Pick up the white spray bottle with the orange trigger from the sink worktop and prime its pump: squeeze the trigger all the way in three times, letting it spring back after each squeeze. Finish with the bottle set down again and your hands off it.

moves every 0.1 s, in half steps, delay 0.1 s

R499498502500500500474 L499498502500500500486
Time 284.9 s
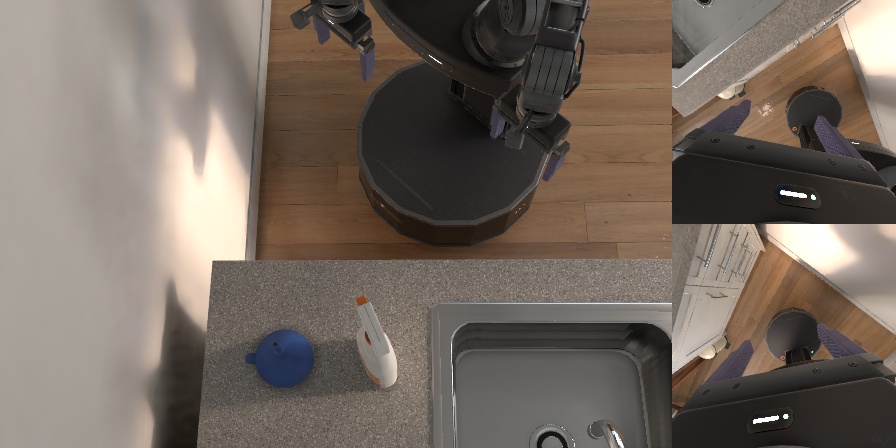C568 R484826468500600500431500572110e492748551 L563821410500600500431500572110e587746491

L489502495496496501500
L474508482489490503500
L457514469482484505500
L443518457476478506500
L437520451471476507500
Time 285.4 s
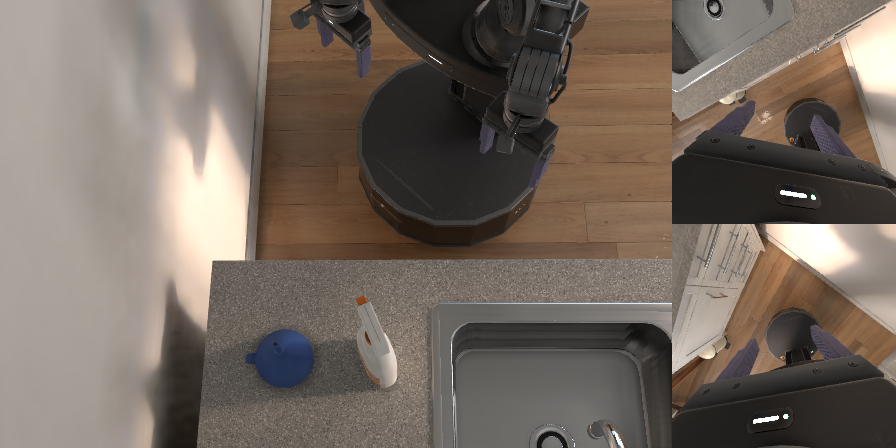C568 R484826468500600500431500572084e492748551 L554824403498599488423506563096e586746489

L435518451469476506500
L435518451471476507500
L435518451471474507500e484500477
R501500502 L437520451471474507500e481500472
L437520451469476506500
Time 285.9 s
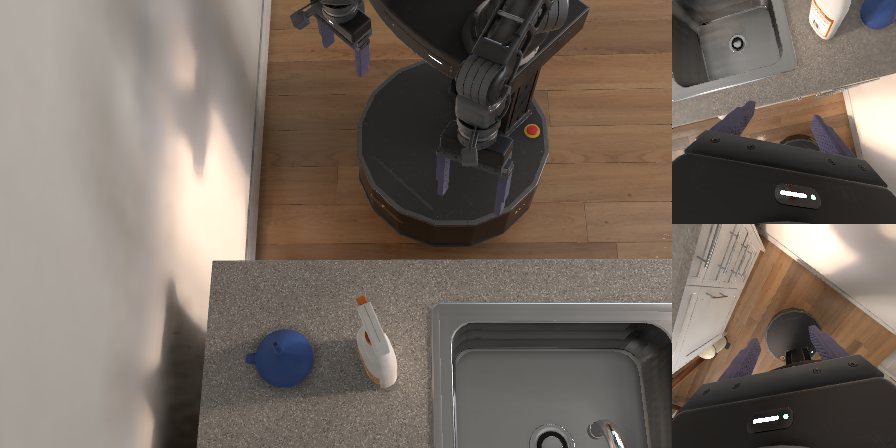C568 R484826468500600500431500572084e492748551 L536830389500592462410516540096e583746482

L443516457473480507500
L455514467479484507500
L462510473482486505500e548536401
L461506469480484505500e562562366
L451508458475480508500e527574364
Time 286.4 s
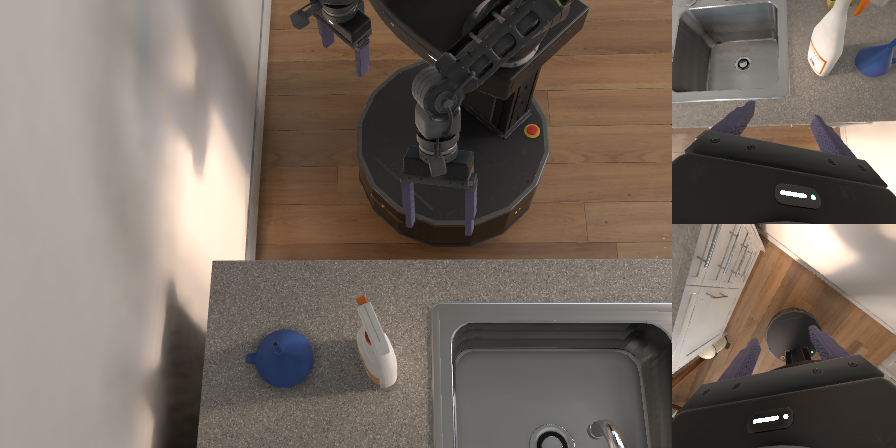C568 R484826468500600500431500572084e492748551 L524834379504583445404518520096e591755458

L440516454471478507500e474564391
L437518456471476507500e439550421
L437516456469476506500e421542441
L440514454470476504500e409538454
L440514454472476505500e401538467
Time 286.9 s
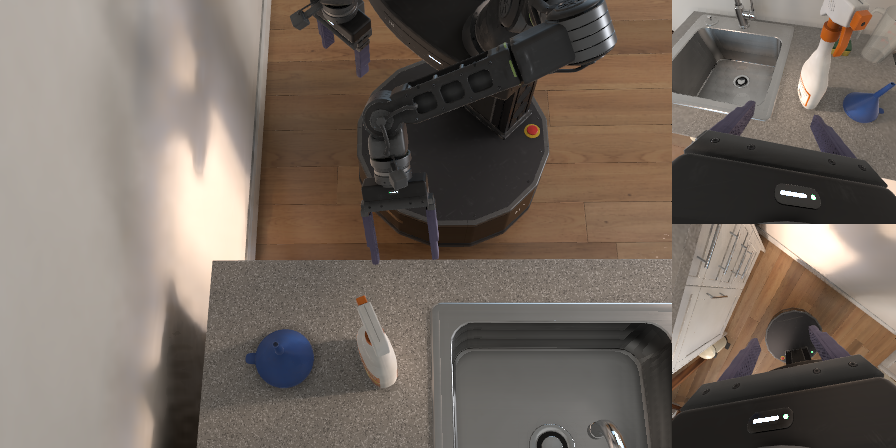C568 R484826468500600500431500572084e492748551 L507839365514567427401514493096e575770435

L441516457471476507500e393534483
L443516457469476506500e383528503
L445512458469476506500e379530517
L449508461474478505500e388536523
L462504471480484505500e416534520
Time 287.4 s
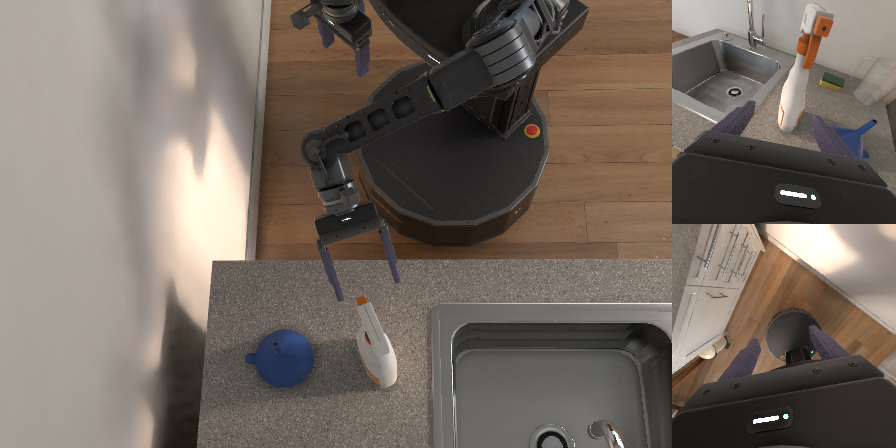C568 R484826468500600500431500572084e492748551 L490844353530548417405504468096e544780436

L476500481485490502500e444526516
L491498489491496502500e468514510
L497498497e485502508
L502498501498500499500
hold
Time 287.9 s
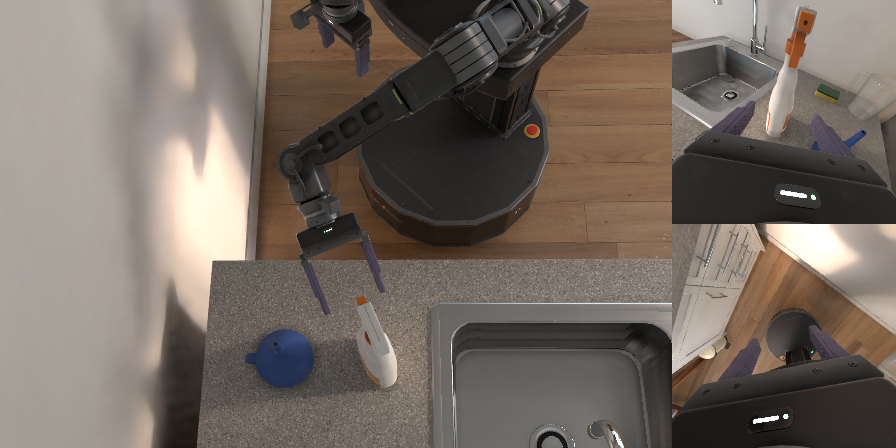C568 R484826468500600500431500572084e492748551 L487845350533542416407500463096e536783439

L502498501500500500500
hold
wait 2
R501498504 L501496502
L503496505
hold
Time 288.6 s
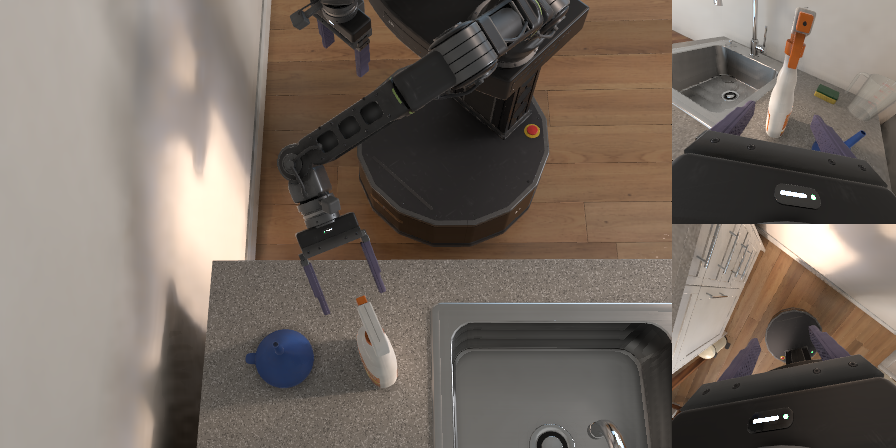C568 R484826468500600500431500572084e492748551 L487844350533542416407500463096e536783439

hold
R501498502 L502500499
L511510482e494506500
L520524464e489508503
L526536451e482514503
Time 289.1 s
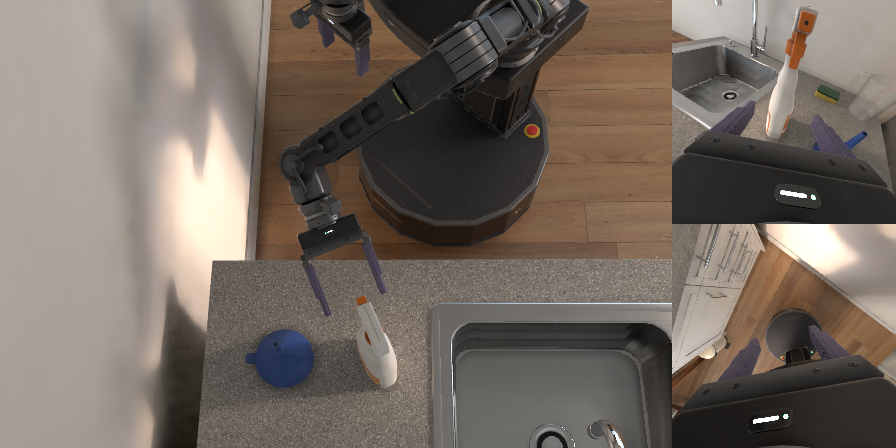C568 R484826468500600500431500572084e492748552 L489846347533542416407500463096e535783439

L529542441e483526495
L530544438
L527544439
L526542443
L524536451
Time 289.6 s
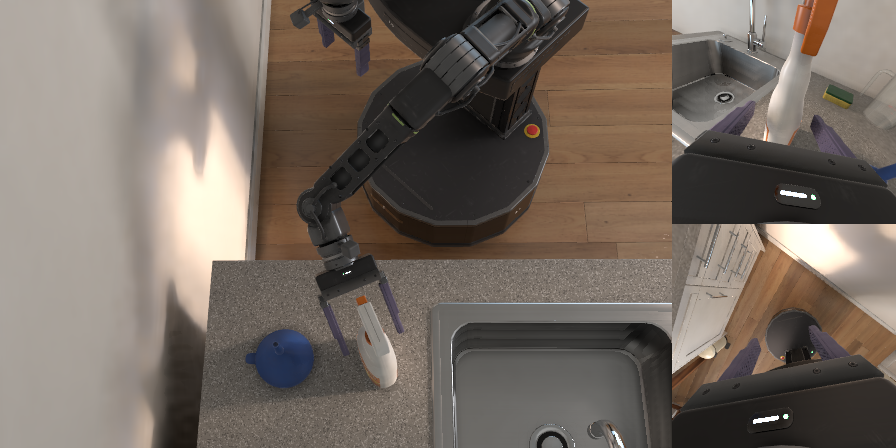C568 R484826468500600500431500572084e492748552 L496859330534542416407500463096e532793434

L516526463
L511518476
L508508488
hold
hold
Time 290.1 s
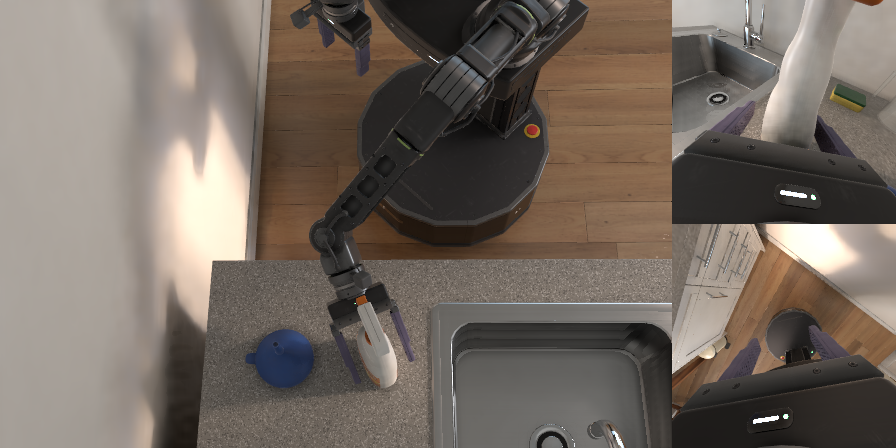C568 R484826468500600500431500572084e492748552 L499865322533542416407500463096e533799432

hold
hold
hold
L499498504
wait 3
L501496502500500500460
L501496502500500500460
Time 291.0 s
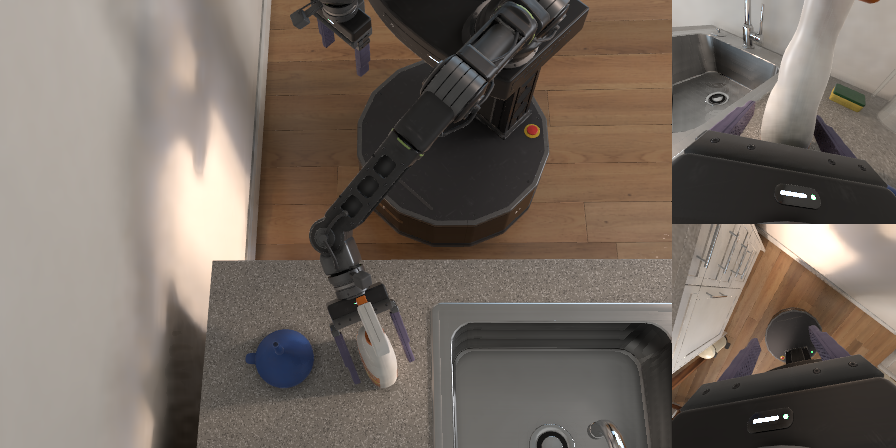C568 R484826468500600500431500572084e492748552 L499865322533542416407500463096e533799432

L499498502500500500460
hold
L501498502499500502460
L501496502499500502461
hold
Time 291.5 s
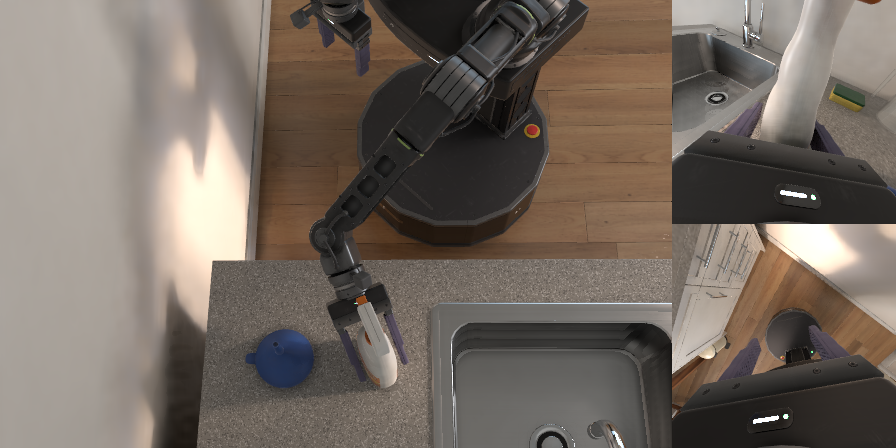C568 R484826468500600500431500572084e492748552 L499865322533542416407500463064e533799432

hold
hold
hold
R502498494496498501500 L501488504500502500500
R503496480489492501500 L500472506500508500500
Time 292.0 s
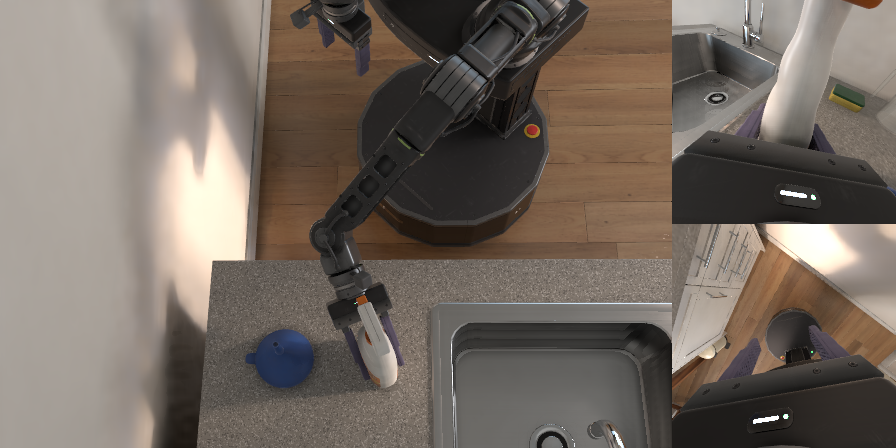C568 R484826467500600499430501572084e492748552 L499864323532543416407500464057e533798432

R505492466481486503500 L499454510500518500500
R506490454474482505500 L497446518500528500500
R509490446470478504500 L498450529500532500500
R507490444470478504500 L497460532500534500500
R505490443470480504500 L497470532500536500500
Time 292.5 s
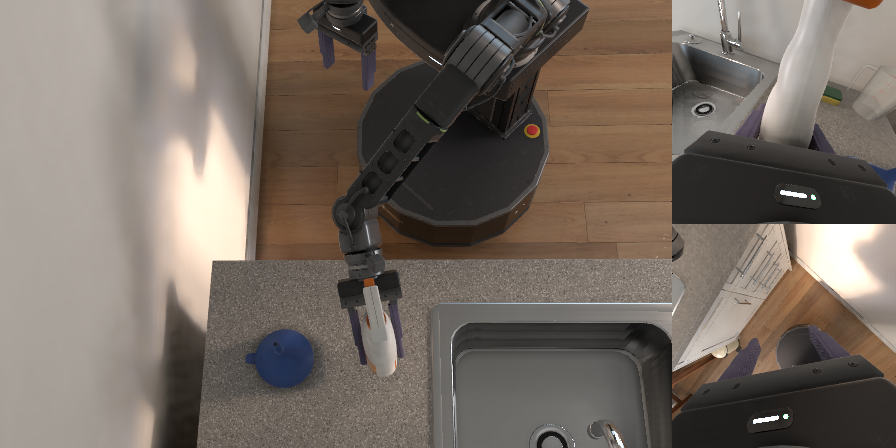C568 R486824454499597476419513557084e492748554 L498854328509542410401500490057e544778437

R508488442467478506500 L499476535500538500500
R510486442467478506500 L498478537500538500500
R509486444470480504500 L498480539502538501500
R507488444470478504500 L498482539502538501500
R507488444468478504500 L500484539500536500500
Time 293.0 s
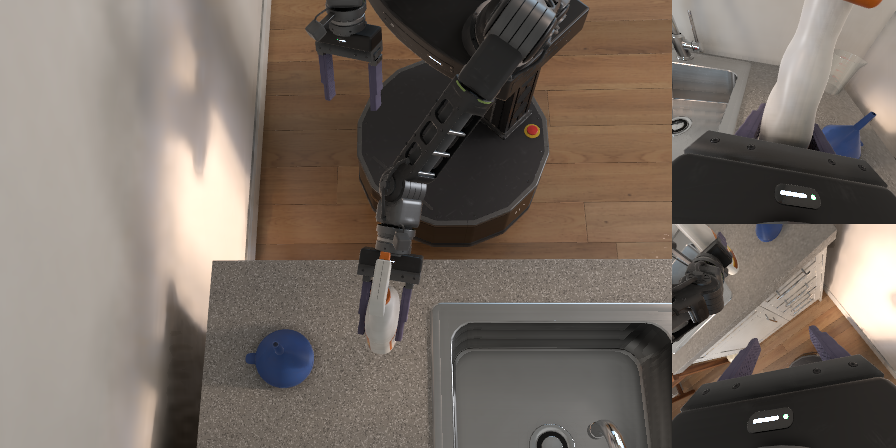C568 R488821437502587450408522534084e491748554 L497850337476543413404500527057e561766442

R506488454472482503500 L498486537500532500500
R505490468481488503500 L498488529500524500500
R504492478485490502500 L499490520499518502500
R505494481485490502500 L499494518500516500500e536502491
R503494480487492503500 L501494519500514500500e557512480
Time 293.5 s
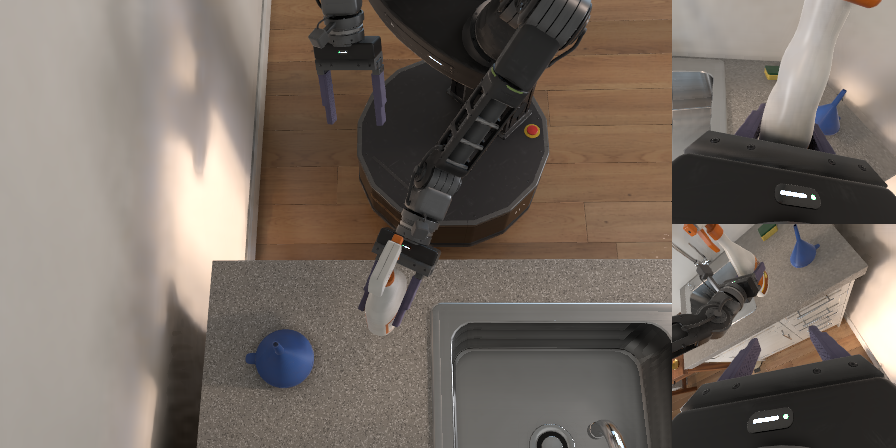C568 R489819427508576436404524517084e489748553 L497849345457543421412500548057e572763442

R505492481487492501500 L500494521502514501500e573524475
R505492481487490501500 L499490518499516502500e580532474
R503494482487492501500 L499488518499516502500e577536476
R503494480487492503500 L500488516499516502500e569536482
R505492483489492503500 L500488516499514502500e560536485
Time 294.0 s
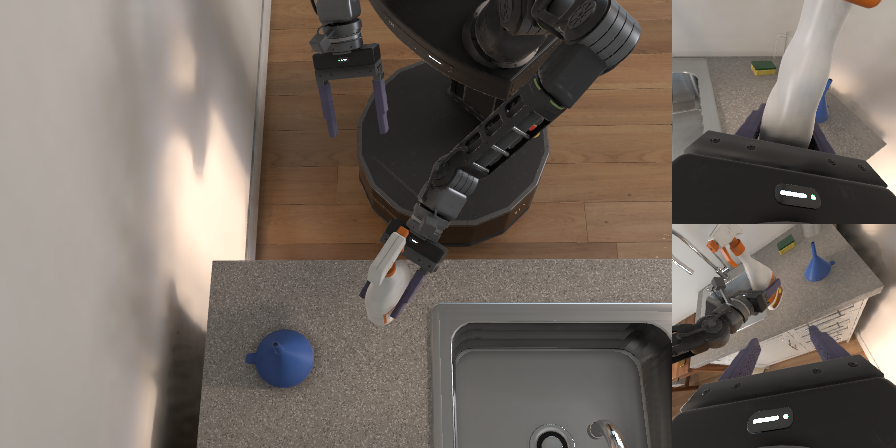C568 R491818420512569428403524507084e487749551 L497848350446543428420500560057e593771437

R505490474485488502500 L499490527499520502500e567542489
R509488459477482502500 L500490539500530500500e581552493
R509488451470480504500 L502490546499536502500e581554499
R510486449470478504500 L503490549499538502500e569546506
R510484449470478504500 L502492546499536502500e550534507
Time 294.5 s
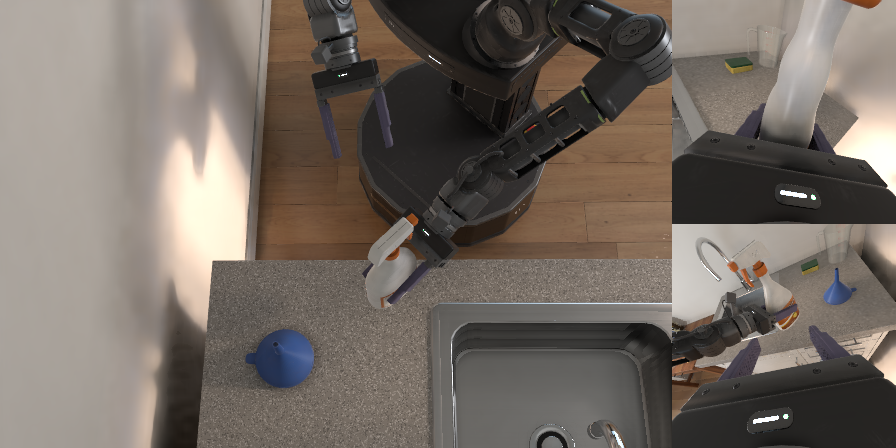C568 R493816408522553418403520486084e477754545 L497847360428543446440500580057e612783436

R512482449468478504500 L500492537499528502500
R512482449468478504500 L501496527500518500500
R509480451468478504500
R511480451468478504500 L498496506
R509480453470480502500
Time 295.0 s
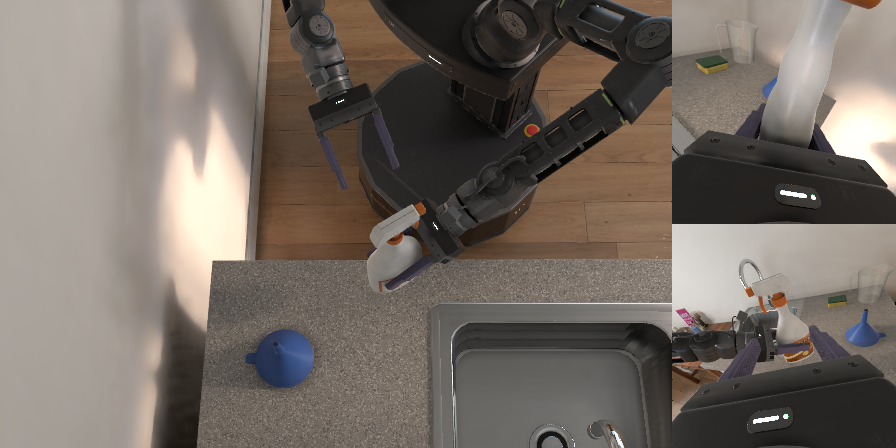C568 R496811393538530413408508462084e454774535 L497847365421543456452500588057e617785438

R508484463475484501500
R507490475479488500500
R506492487487492501500
R502494494494496500500
hold
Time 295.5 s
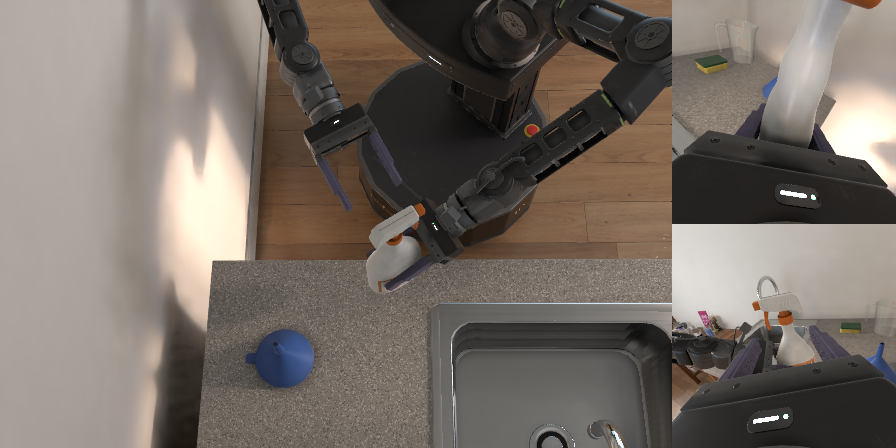C568 R497809386547518413412500452084e447789528 L497847365421543456452500588057e617785438

hold
R501498504
hold
L501494504
hold
hold
R500496506
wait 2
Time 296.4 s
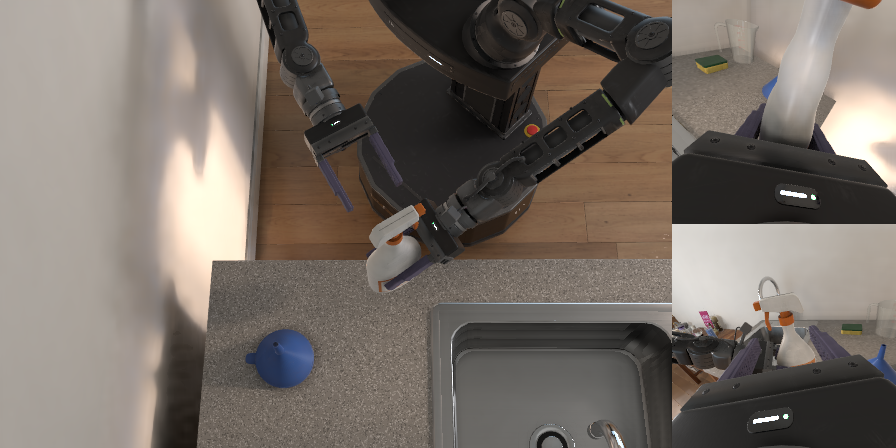C568 R498809386547517413412500452084e447789528 L497847365421543456452500588057e617785438

hold
R522502473500498500500
R543508441
R554514426
R550514425
R540510438
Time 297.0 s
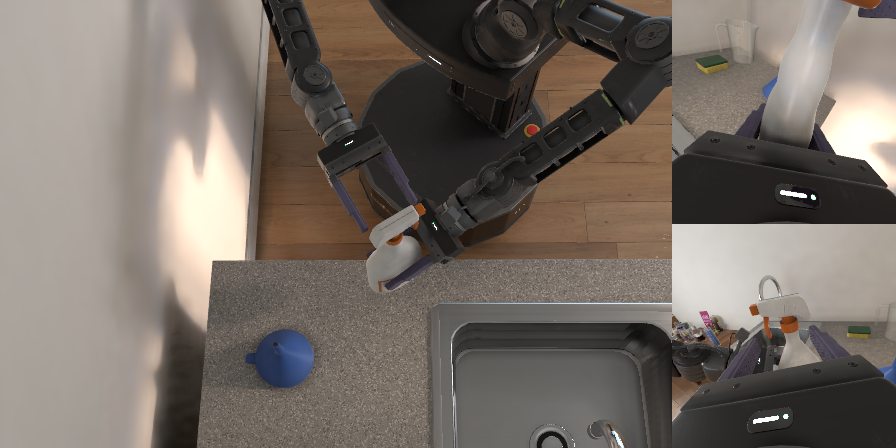C568 R506811373548518414413501451084e457793512 L497847365421543456452500588057e617785438

R529506456
R514502479
hold
hold
R501498504500500500460
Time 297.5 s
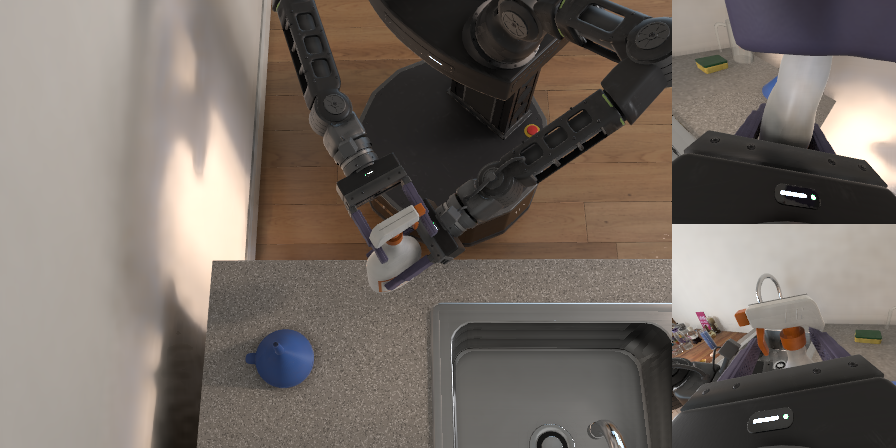C568 R511813364548518414413501451084e463795506 L497847365421543456452500588057e617785438

R501498504500500500460
R501498504500500500460
hold
hold
R499496504498500499466
hold
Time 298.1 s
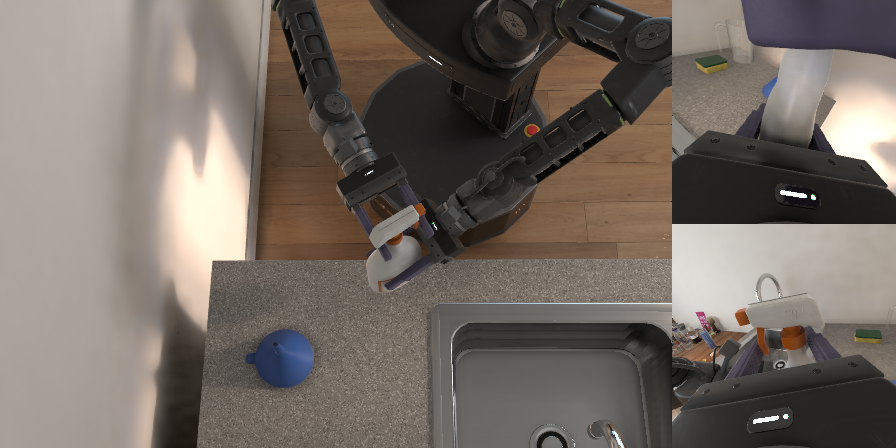C568 R512813364548518414413501451063e462795506 L497847365421543456452500588057e617785438

hold
R509498507502498499520
hold
hold
R503496505501500496500 L497496503500502500500
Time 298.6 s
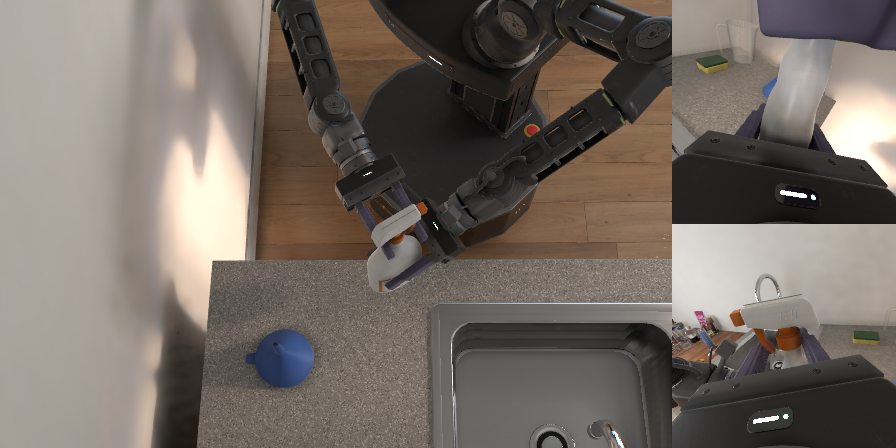C568 R512813364548518414413500451065e463795506 L498847365421543456451500587057e617785438

hold
hold
R501498504500500500467
hold
hold
hold
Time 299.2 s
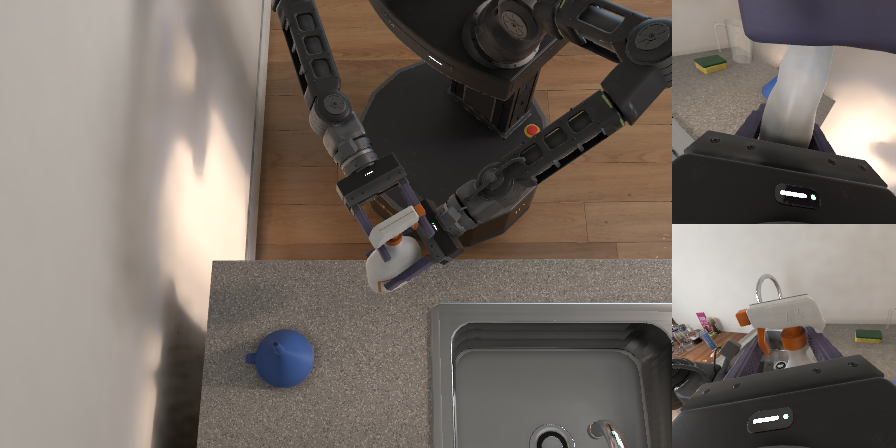C568 R512813364548517414413501451065e463795506 L497847365420542457452500588057e617785438

hold
hold
R504498507501498498520
hold
L499494504
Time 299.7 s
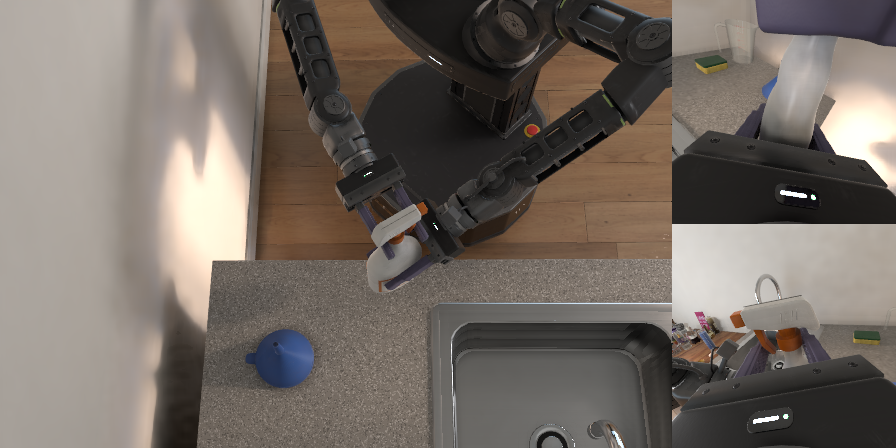C568 R511813364548517414413500451054e462795506 L498847365421542456452500588057e617785438

hold
hold
hold
R501498504500500500467
hold
hold
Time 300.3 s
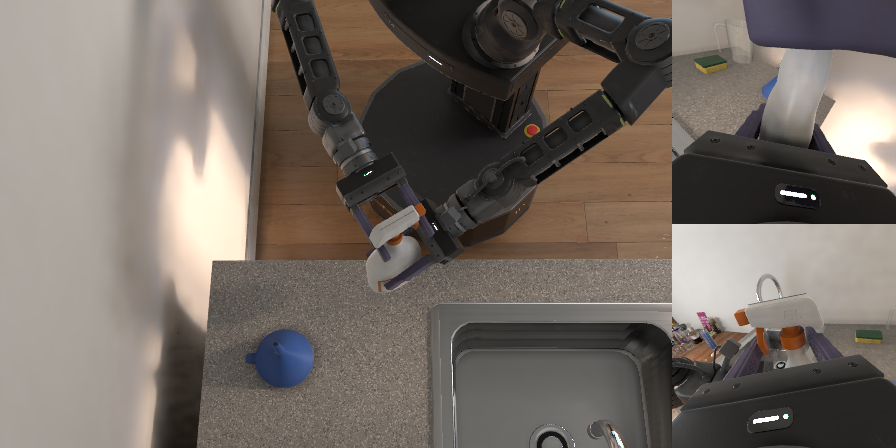C568 R511813364548517414413501451073e462795506 L497847365420542457452500588057e617785438

hold
hold
R505496505
R507496506501500498521
hold
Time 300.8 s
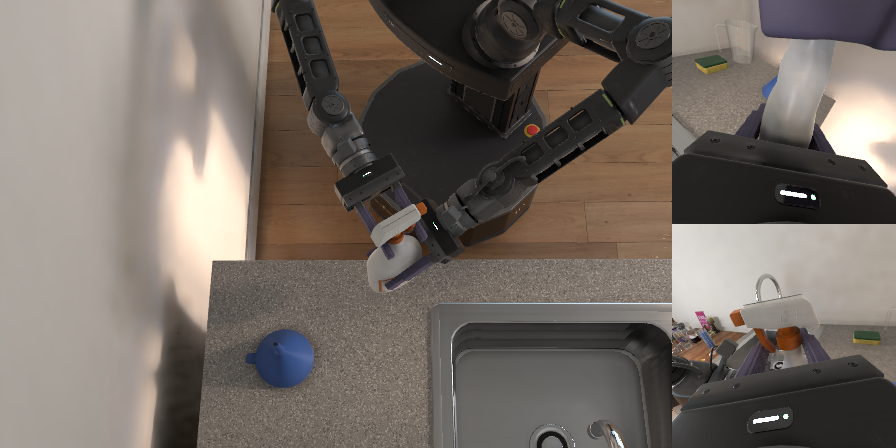C568 R511813364548517414413499451052e462796506 L498847365420542457452500588057e617785438

hold
hold
hold
hold
hold
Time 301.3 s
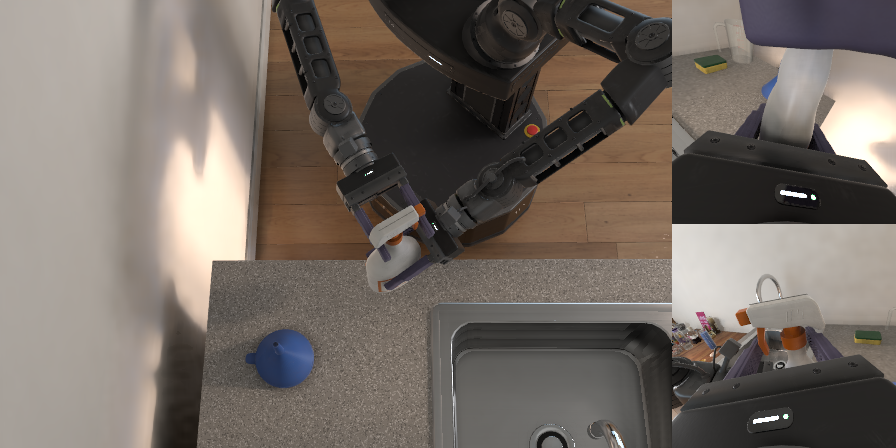C568 R512813364548517414413500451073e462795506 L497847365420542457452500588057e617785438

hold
R486492529500500500511
R471488559
R463486583
R462490593501500498537 L501494502500498500500
R468494587507504498500 L501494490500488500500
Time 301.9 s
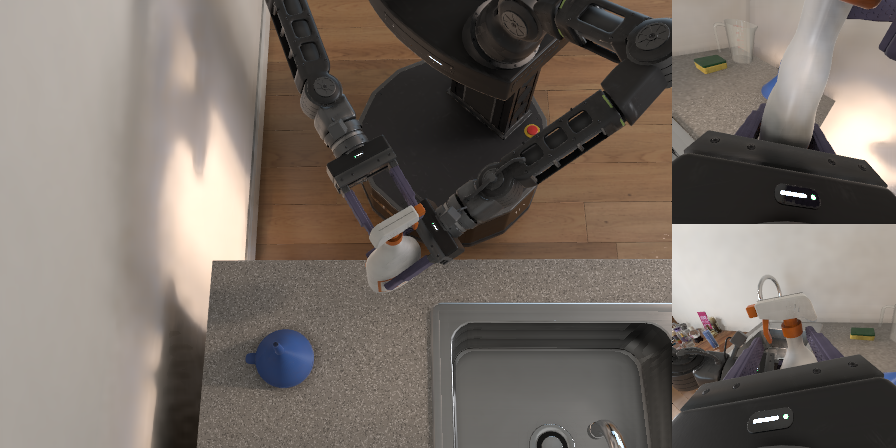C568 R505811377547517414412501452080e450791521 L497847365420542457452500588057e617785438

R476498572515508498500 L501496475500478500500e484500489
R482502559521514498500 L499496465499472498500e475500485
R484506550528518497500 L501498459499466498500e466496480
R485506548530520496500 L500494461500462500500e458494478
R482504549530522496500 L500494461500462500500e455498475
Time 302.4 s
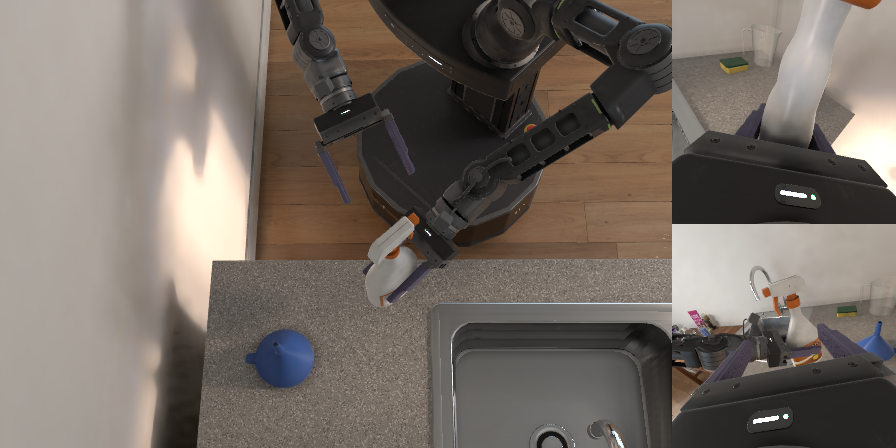C568 R499812394537532413407511464110e458770536 L497848355434543438432500573057e610785433

R482506549530522496500 L500496461498462499500e451504474
R484504552530522496500 L501498459498462499500e448510471
R483504553530522496500 L502498461498464499500e448514471
R485504554530522498500 L502498461500464500500
R485508556532522498500 L502500463500462500500
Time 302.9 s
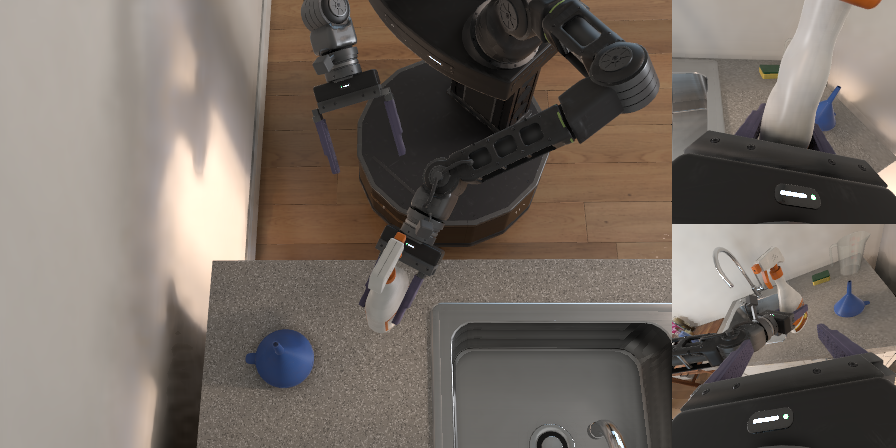C568 R494815407522554419403522489110e481752545 L497849343460542419410500545057e597789425

R484510558532522496500 L501502465498462499500
R484510558532522496500 L501502467498462499500
R486510558532520498500 L503504468499462498500
R488512559532520498500 L502506469499464498500e421522485
R489512561530522498500 L504508472500464500500e410510494
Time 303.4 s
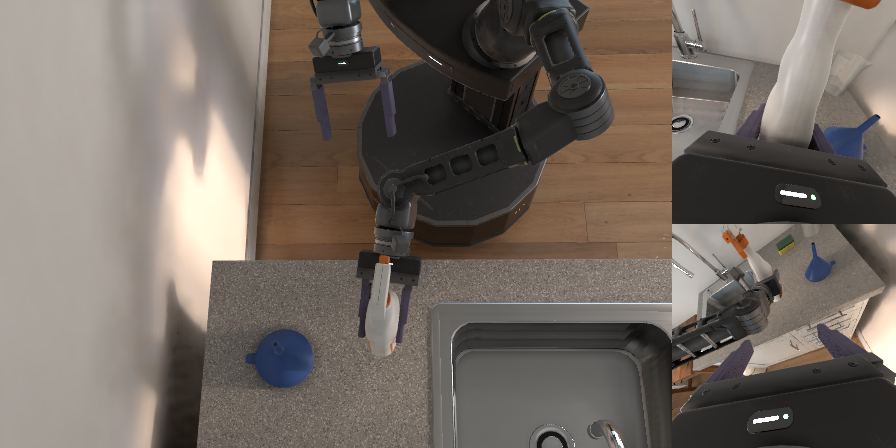C568 R490817422509575434405526516110e491748550 L498852332492543410400501510057e578797418

R491510564530522498500 L503510474498462501500e406512501
R490512566532522496500 L503512476498462499500e405520505
R491512564532522496500 L504514478498466499500e413526507
R491512564532520496500 L503516482498472499500e423530510
R492512566532520496500 L503520488498476499500e430534512
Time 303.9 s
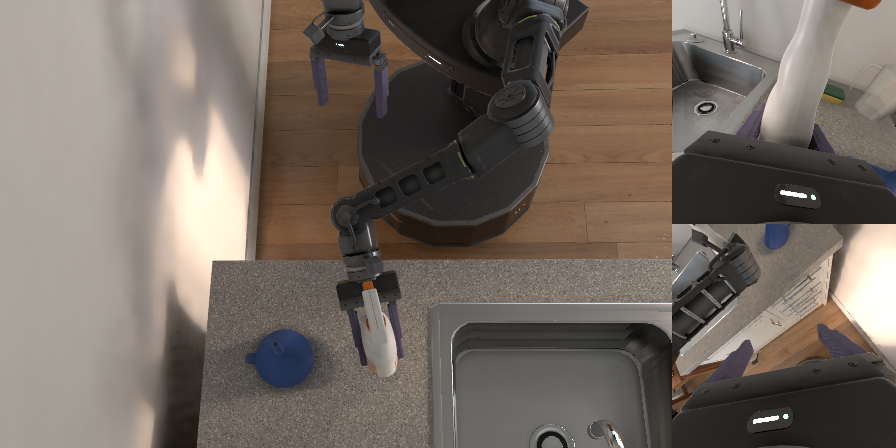C568 R487820439501590457412521542110e494747552 L499858325522543412403501476057e554803420

R494512569530520498500 L502520494498482499500e439530512
R493514571530520498500 L502520499498488499500e458526509
R494514573532520496500 L502514501498492499500e473518509
R495512571532520496500 L502506501e484510506
R496512567530520496500 L501504502e493506502
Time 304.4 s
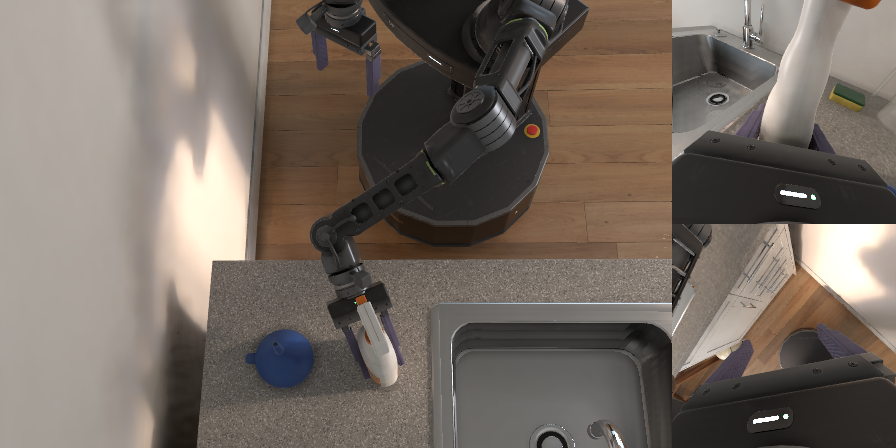C568 R485824457499599483423510563110e494747553 L499864323534542416407500463057e544808422

R495512555526516497500 Le496504501
R497508541519512499500
R500504523511506499500
hold
R499498502
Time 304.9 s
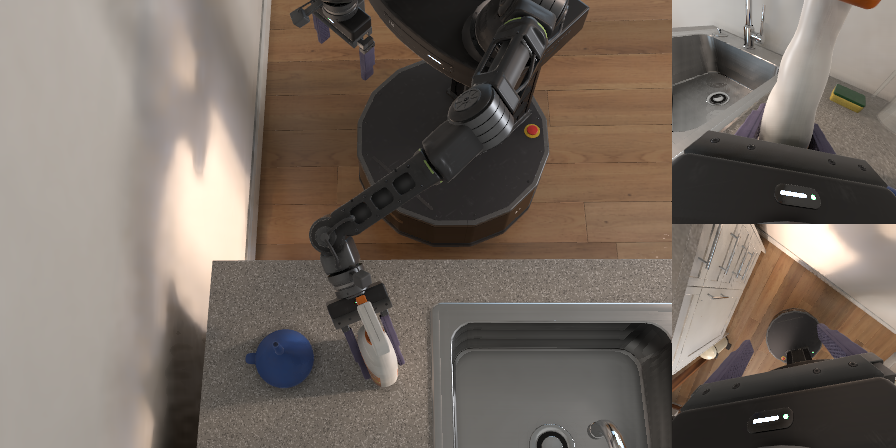C568 R484826468500600500431500573110e495747551 L499864323534542416407500463057e544808422

R499498502
hold
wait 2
R502500501
hold
hold
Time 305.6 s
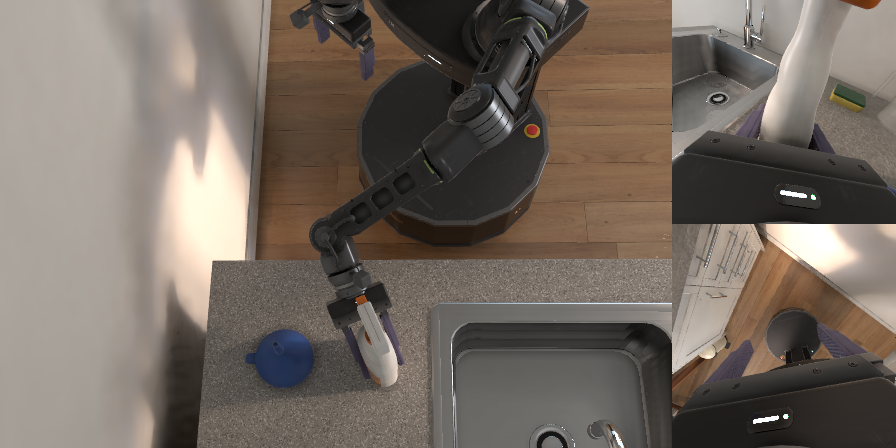C568 R484826468500600500431500572110e495747551 L499864323534542416407500463057e544808422

hold
L501494502500500500500
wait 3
L501494504
hold
hold
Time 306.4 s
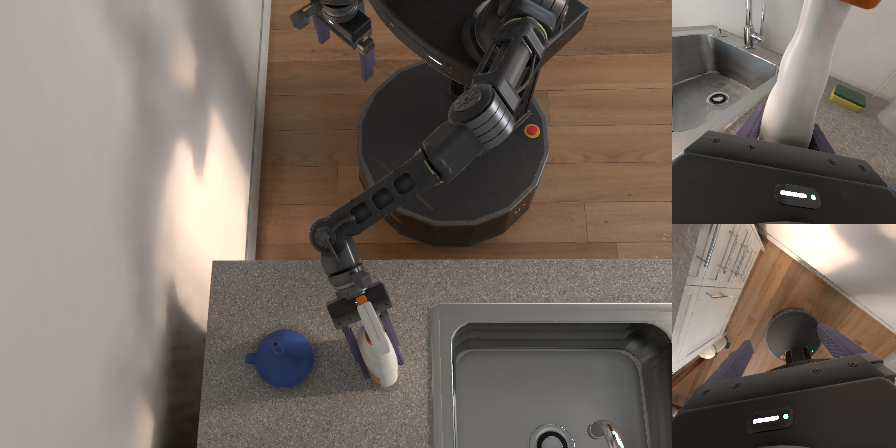C568 R484826468500600500431500572110e495747551 L499864323534542416407500463057e545808422

R499500504
hold
hold
hold
R501498504
L501496504500500500522
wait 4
L499502502
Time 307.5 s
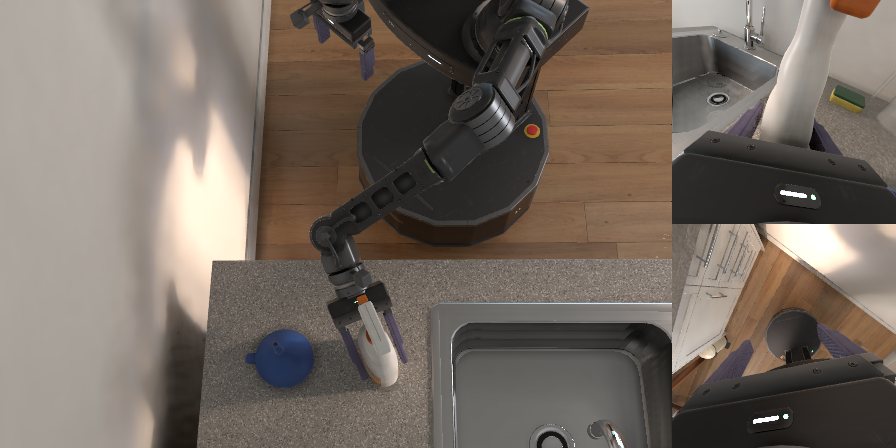C568 R484826468500600500431500572110e495747551 L499864323534542416407500463078e545808422

L499500504500500500532
L493494519
L486486536e492472512
L478470556e481448524
L472454573e476434535
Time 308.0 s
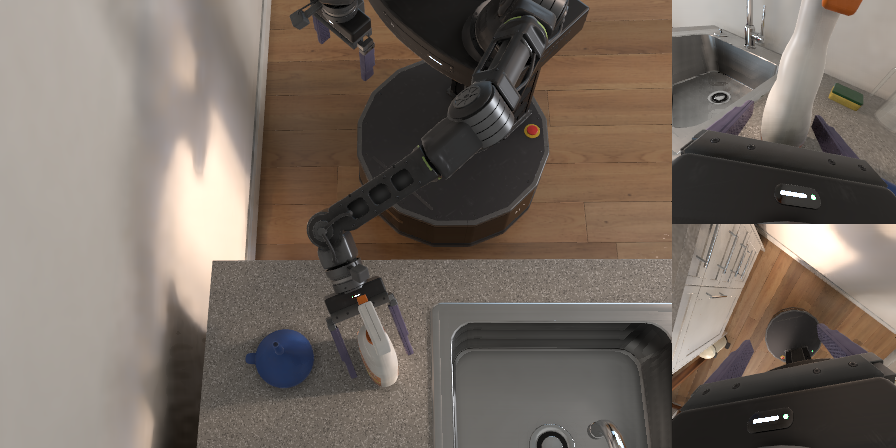C568 R484826468500600501431500572110e495747551 L497862328533542416407500463109e543801425

L470444579e474430543
L472440579e474432549
L472438577e473438553
L473440576e474444557
L477448562e478456550
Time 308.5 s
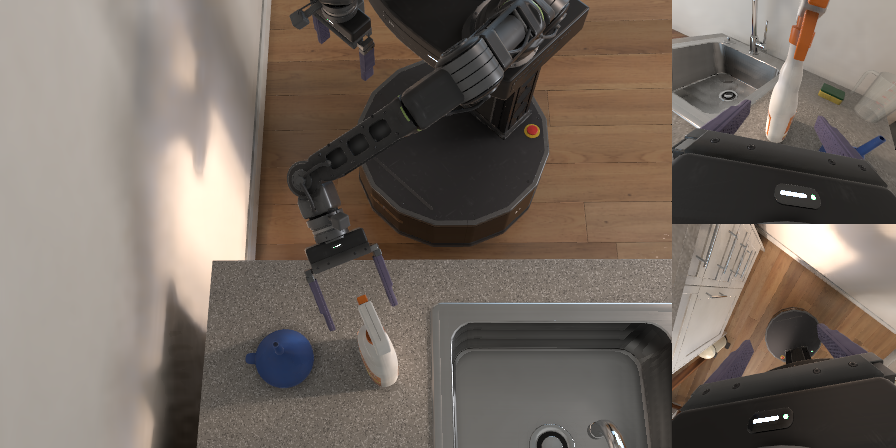C568 R484826468500600501431500572110e495748551 L489847349533542415407500463110e537782438

L483460545e484472535
L493478525e491486518
L500490508
hold
hold
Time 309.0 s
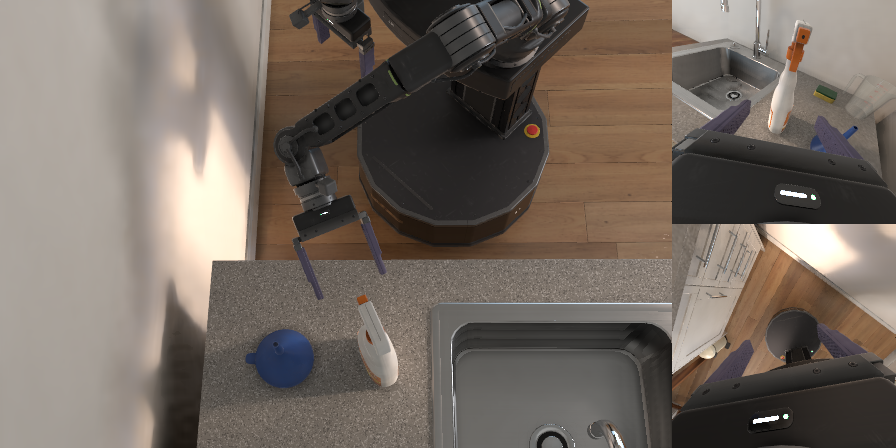C568 R484826468500600500431500572110e495747551 L486840356534542416407500463110e535778443

hold
hold
hold
hold
hold
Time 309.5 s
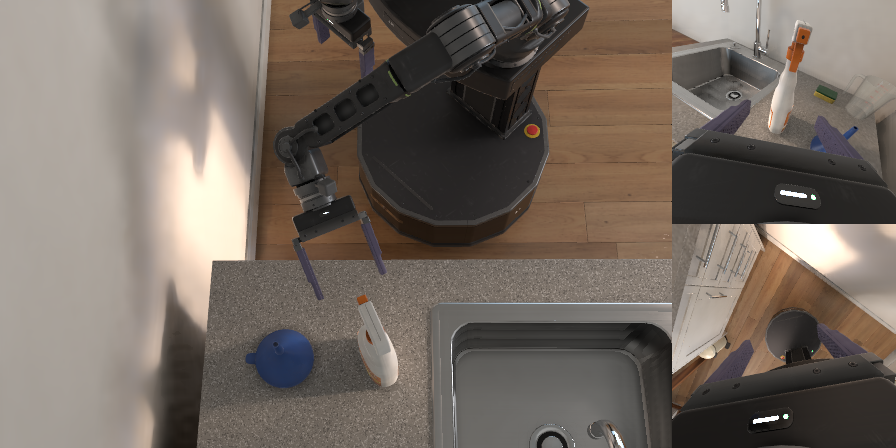C568 R484826468500600500431500572110e495747551 L486840356534542416407500463110e535778443

hold
hold
hold
hold
hold
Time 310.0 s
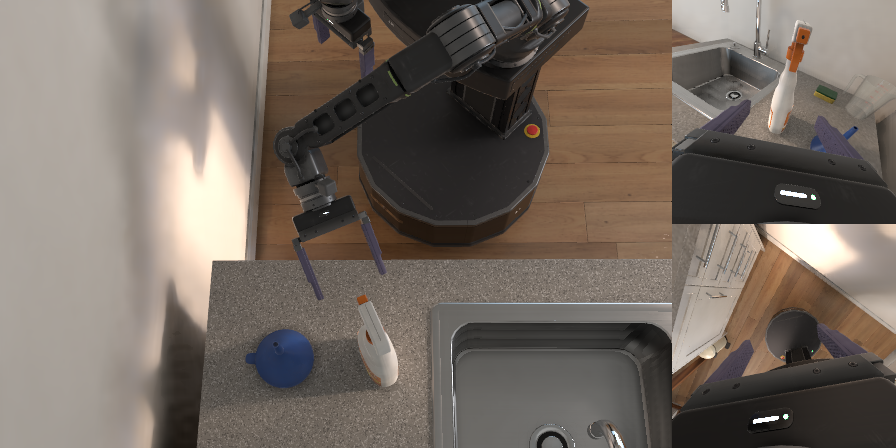C568 R484826468500600500431500572110e495747551 L486840356534542416407500463110e535778443

done
